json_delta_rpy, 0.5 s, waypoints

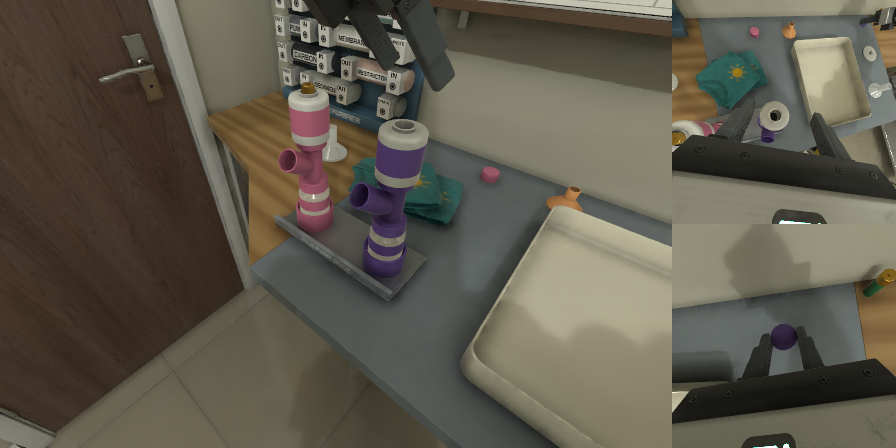R 512 -599 65, 54 -20 -82, -36 -93 0, 34. L 447 36 303, 33 -51 -79, -78 -62 8, 76. Base. Head 15 43. Camera 120 21 393, 71 19 -68, 26 -97 0

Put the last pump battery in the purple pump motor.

{"right": {"position": {"x": -0.1, "y": 0.1, "z": -0.2}, "rotation": {"roll": 0.0, "pitch": 0.1, "yaw": 0.0}, "grip": 0.22}, "left": {"position": {"x": -4.8, "y": 1.0, "z": -17.2}, "rotation": {"roll": 14.9, "pitch": 5.9, "yaw": 30.2}}, "base": {"forward": 0.1, "left": 0.0, "turn_left": 0.0}}
